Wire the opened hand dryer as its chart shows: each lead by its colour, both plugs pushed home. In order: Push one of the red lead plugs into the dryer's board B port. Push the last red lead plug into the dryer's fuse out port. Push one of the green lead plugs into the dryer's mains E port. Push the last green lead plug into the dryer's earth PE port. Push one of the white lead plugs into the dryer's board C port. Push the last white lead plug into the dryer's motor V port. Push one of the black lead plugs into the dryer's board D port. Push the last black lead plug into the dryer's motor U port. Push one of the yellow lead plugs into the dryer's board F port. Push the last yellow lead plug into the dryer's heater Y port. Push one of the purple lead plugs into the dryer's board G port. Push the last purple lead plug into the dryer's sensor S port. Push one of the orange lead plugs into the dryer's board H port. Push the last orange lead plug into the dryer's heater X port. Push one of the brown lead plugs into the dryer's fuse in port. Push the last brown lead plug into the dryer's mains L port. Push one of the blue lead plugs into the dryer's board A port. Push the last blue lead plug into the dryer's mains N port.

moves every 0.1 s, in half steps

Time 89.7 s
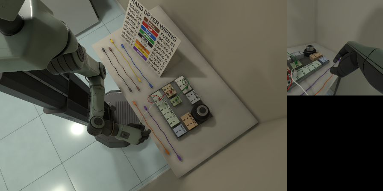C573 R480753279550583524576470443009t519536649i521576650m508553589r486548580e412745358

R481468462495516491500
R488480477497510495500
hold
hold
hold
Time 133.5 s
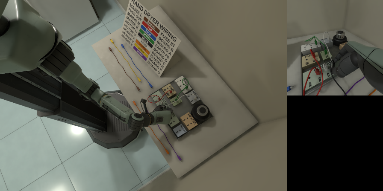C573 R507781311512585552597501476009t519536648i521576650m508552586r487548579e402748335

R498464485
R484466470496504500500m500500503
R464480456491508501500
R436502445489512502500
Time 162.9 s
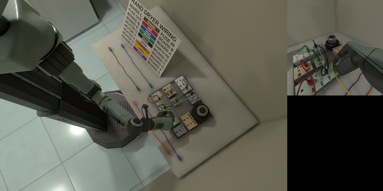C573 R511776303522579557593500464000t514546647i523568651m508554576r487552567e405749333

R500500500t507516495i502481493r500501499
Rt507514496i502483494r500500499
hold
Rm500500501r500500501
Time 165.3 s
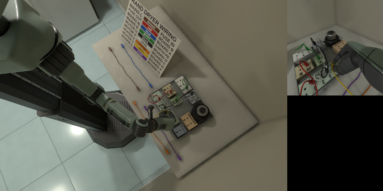C573 R511777304510579560592516464000t516543649i522568651m508554576r486552567e410748329

R498510501
R498512501t505519494i503480492
R498514501t506522492i504477490
R498516501t506526491i504474489
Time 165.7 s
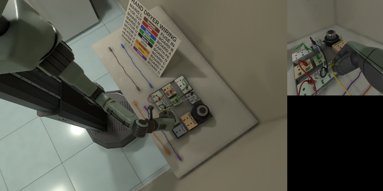C573 R511779303511579560592515464000t517543649i527566651m508554576r486552567e410748329

R499518503t506529488i503472487
R499518503t506532487i500470485
R503502501500500500500t508535485i503466483
R499498503
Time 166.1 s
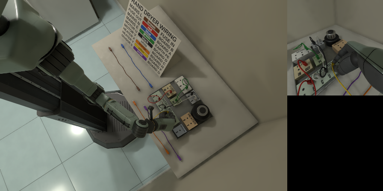C573 R512779304511579560592515464000t515544648i523566651m508554576r486552567e410748329

Rt508535485
Rt509535485
hold
hold
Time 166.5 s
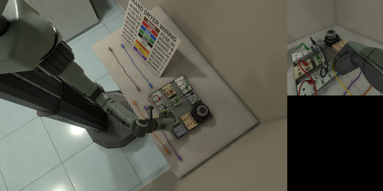C573 R511779304511579560592515464000t514544648i522567651m508554576r486552567e410749329

hold
R498502501
R501502502
R504504502
R504508502
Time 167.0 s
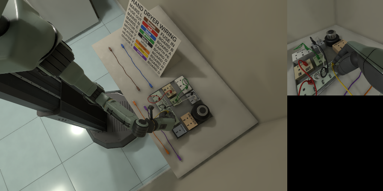C573 R512779304511579560592515464000t514544648i522566651m508554576r486552567e410748329

R502512503
R501514502
R501514502
R501516502
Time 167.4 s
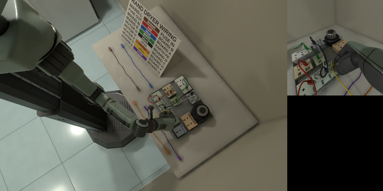C573 R512779304511579560592515464000t514544648i522566651m508554576r486552567e410748329

R499520503
R501500502
hold
hold
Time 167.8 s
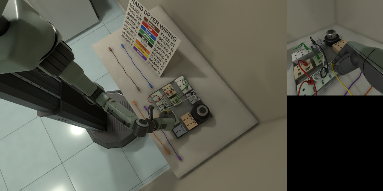C573 R512779304511579560592515464000t513544648i522566651m508554576r486552567e410749329

hold
hold
hold
R501502502t510533486i506467484
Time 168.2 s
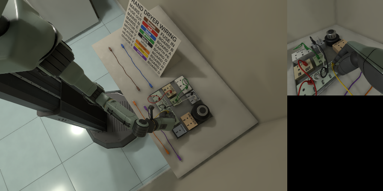C573 R512779304511579560592515464000t513544648i522566651m508554576r486552567e410749329

Rt508520493i503481491m500498504r500499504
Rt507502499i500500498m500498509r500497509
Rt506493500i498509499r500499509
Rt506492501i498510500r500499507
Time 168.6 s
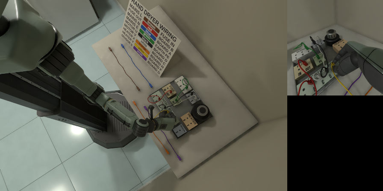C573 R512780304511579560592515464002t517541648i521571650m508552584r487549576e410749329

R500500500500500500500t505492500i498509500m500500503r500499505
Rt503494500i499504500m500500503
Rt502496500i500500501
R501492497i500499500m499500503
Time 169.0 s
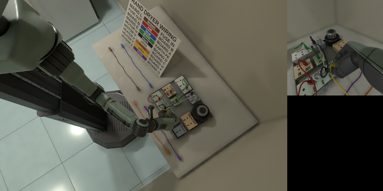C573 R512780304511579560592515464011t521535648i520578650m508552587r487548580e410749329

R501474490
R491464477t500500501m500500502
R465476465496500500500t499500501m500500501
R438496456492498498500t499502500
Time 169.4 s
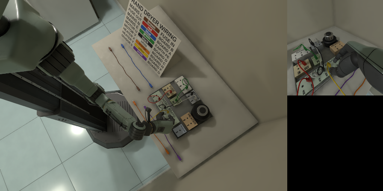C573 R507774298511580558592514463012t521534649i521576650m508552589r487548580e410748328

R413516450493496497500
R403526445495494496500t499502499
R410516438498492492500
R420504434500490493500t499501500
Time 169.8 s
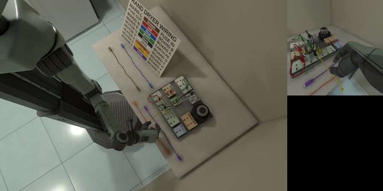C573 R489778287513582556594509466009t520536648i521576650m508552589r487548580e406749332

R427508430504490491500
R425526424509488488500
R426542426512488488500
R443558439511490491500
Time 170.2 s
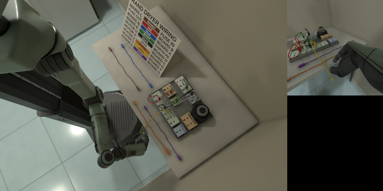C573 R471784270517576563597500474009t520536649i521576650m508552589r487548580e409748323

R462572453510494494500
R472580466510496496500
R477580474
R486570485
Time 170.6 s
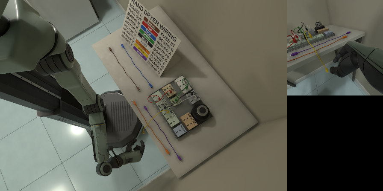C573 R465801263517571568597499476009t519536649i521576650m508552589r487548580e410747312

R493554497499500503500
R498532504
R500512504497500502500
R501502502
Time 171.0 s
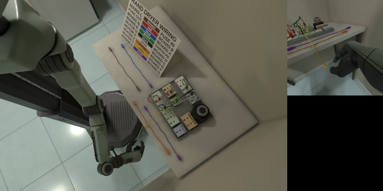C573 R465807264516572568597500477009t519536649i521576650m508552589r487548580e411746310

R500500500
hold
R504506507500496500500
R514516519498490501500
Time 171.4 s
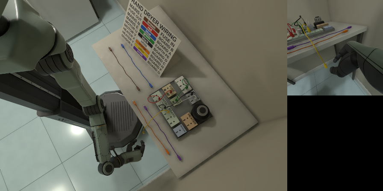C573 R465808265515572568598500479009t519536649i521576650m508552589r487548580e411746310

R524528532499486503500
R529538543499482503500
R528540546498482501500
R521540541498488501500
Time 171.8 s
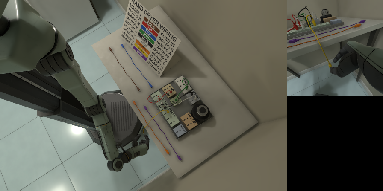C573 R471816274505573568600502492009t519536649i521576650m508552589r487548580e413746310

R511532533498494501500
R506524525i500501500
R502514515t500503500i500497500
Rt500505500i500496500
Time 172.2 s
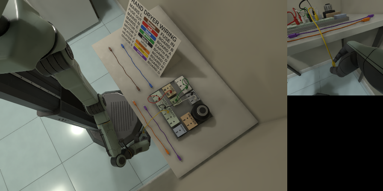C573 R472821279503573568600502494007t520538649i521576650m508552589r487548580e414746311

hold
Rt500504500i501496500
Rt500504500i501496500
Rt500504500i501496500
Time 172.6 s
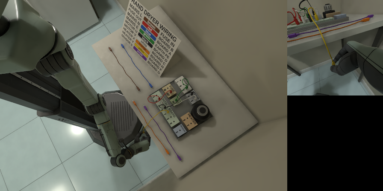C573 R472821278503573568600502493001t520542649i522571650m508552589r487548580e414746312

Rt500501500i500499500
Rt501513496i502487496m500500498r500501498
Rt503525490i504476490m500500496r500500496
Rt504532485i506469485
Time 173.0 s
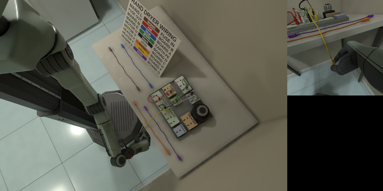C573 R472821278503573568600502493000t520544648i523569650m508552587r487549577e414746312

Rm500500496r500500496
Rt504532486i506469485m500500496r500500497
Ri506469485r500500497
Rm500500496r500501497
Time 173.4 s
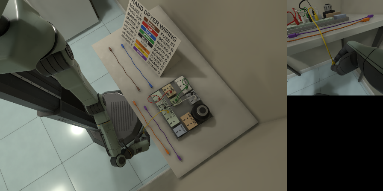C573 R472821278503573568600502493000t519545648i522569650m508553582r487548573e414746312

hold
Rm500500496r500501497
hold
R499488498m500500497r500501497
